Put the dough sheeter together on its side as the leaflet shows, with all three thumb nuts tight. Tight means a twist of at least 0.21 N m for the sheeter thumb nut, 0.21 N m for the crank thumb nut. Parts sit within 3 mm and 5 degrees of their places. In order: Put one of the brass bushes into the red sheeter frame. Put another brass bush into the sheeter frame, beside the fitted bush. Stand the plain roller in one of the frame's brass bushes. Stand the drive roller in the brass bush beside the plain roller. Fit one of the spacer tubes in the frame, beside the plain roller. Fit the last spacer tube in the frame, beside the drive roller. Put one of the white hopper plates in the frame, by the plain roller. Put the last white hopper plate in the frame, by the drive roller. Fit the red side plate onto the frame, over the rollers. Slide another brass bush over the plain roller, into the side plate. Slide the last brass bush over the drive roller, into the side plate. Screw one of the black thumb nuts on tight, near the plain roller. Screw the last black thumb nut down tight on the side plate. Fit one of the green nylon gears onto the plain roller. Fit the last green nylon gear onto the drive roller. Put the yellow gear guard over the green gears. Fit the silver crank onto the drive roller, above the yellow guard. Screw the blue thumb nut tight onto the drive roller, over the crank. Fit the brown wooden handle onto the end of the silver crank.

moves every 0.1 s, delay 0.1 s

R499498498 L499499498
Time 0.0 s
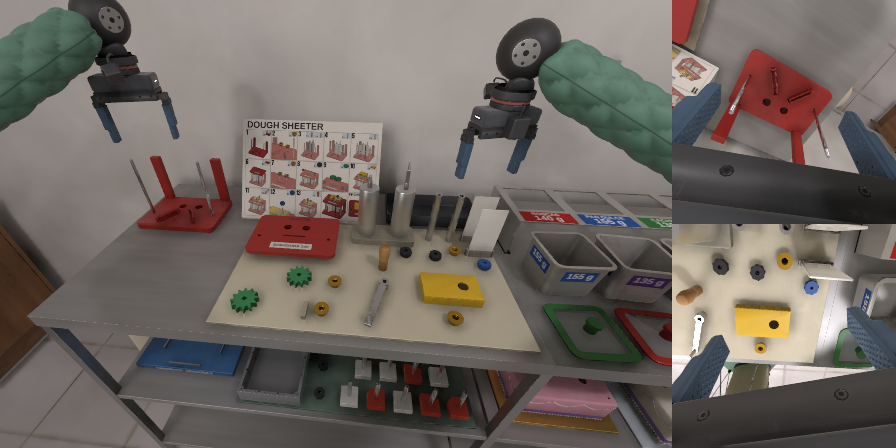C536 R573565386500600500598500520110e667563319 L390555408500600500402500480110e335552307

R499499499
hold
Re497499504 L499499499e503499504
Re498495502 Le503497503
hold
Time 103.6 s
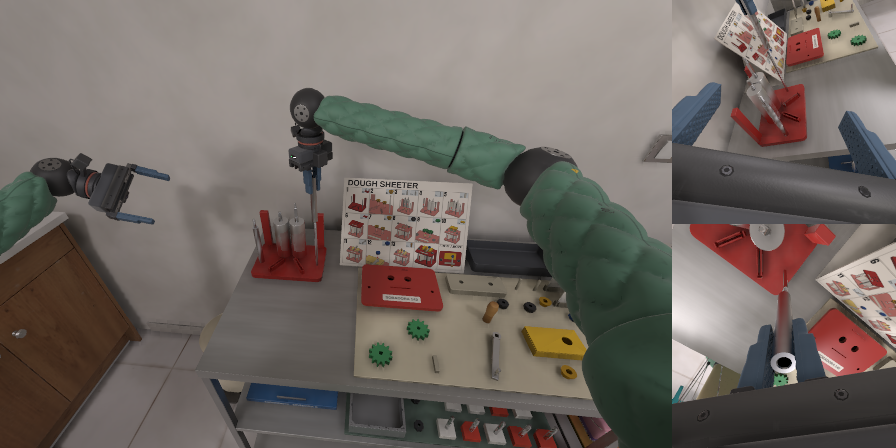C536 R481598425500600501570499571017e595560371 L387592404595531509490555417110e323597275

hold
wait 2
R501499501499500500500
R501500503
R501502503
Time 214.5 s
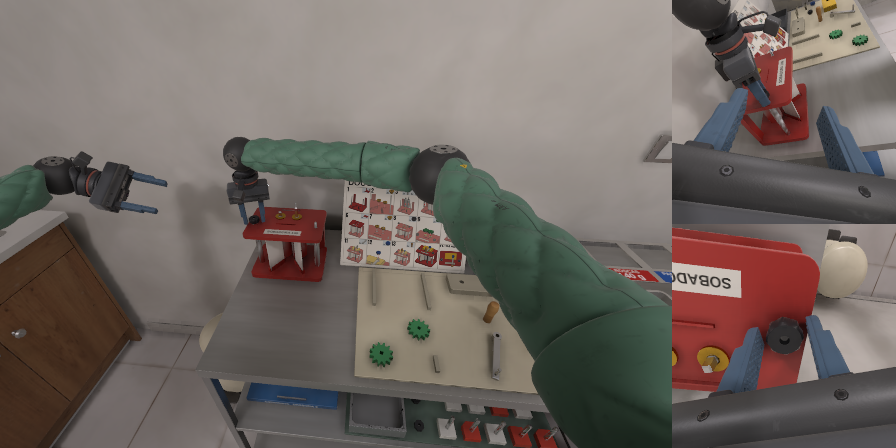C536 R434629431501600501406501465041e550561376 L387592406595530509490555417065e317574275

R501499499500467500500
hold
R501498499500498500500
R502499499500500500475
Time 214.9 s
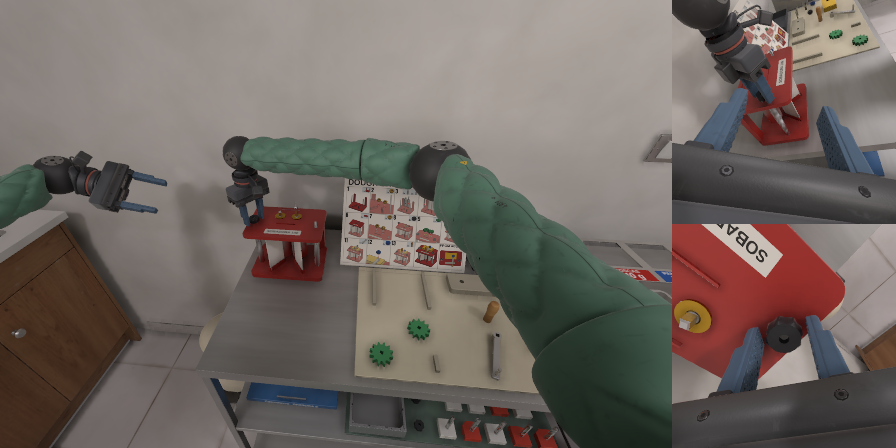C536 R434628431500600501434501425041e550559376 L387592406595530509490555417065e318573275

hold
hold
hold
hold
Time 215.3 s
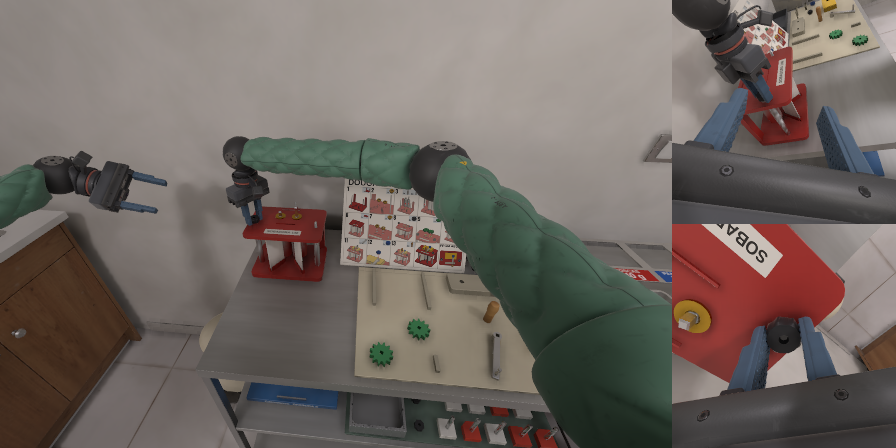C536 R434628431501600501434501425028e550559376 L387592406595530509490555417065e318574275

hold
R502498499500522500500
R502498499500544500500
R502498499500555500500e487505499
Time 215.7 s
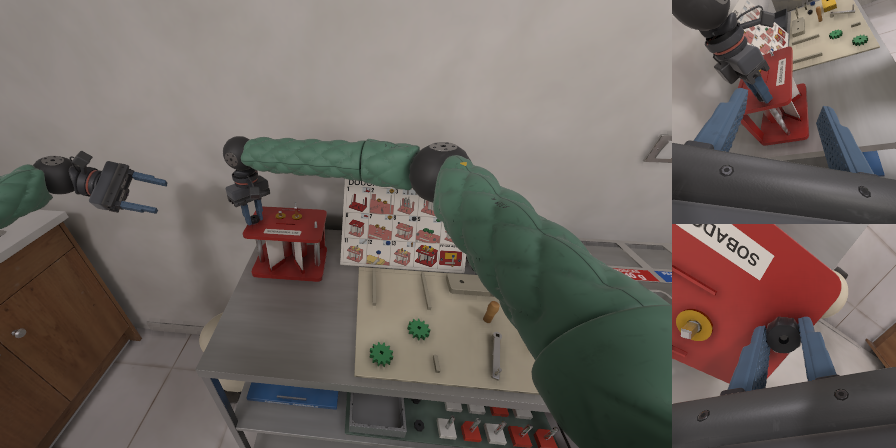C536 R434628431501600501420501440028e550560376 L387592406595530509490555417065e318574275

R502498499501556500500
R502498499501554500500
R502498499501556501500e489507499
R502498499501555501500
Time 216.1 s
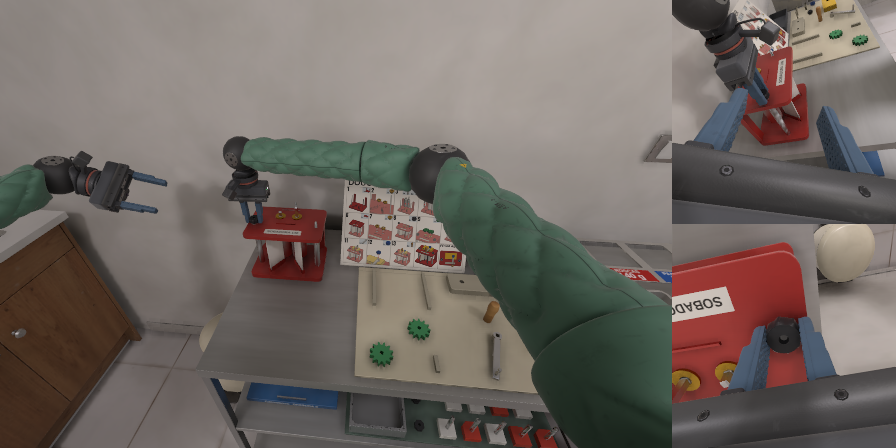C536 R434628431501600500401501515028e550561376 L387592406595530509490555417065e318574275

R502498499501555500500e487505499
R501498499501555500500
R501498499501554501500e489505499
R501498499501555501500
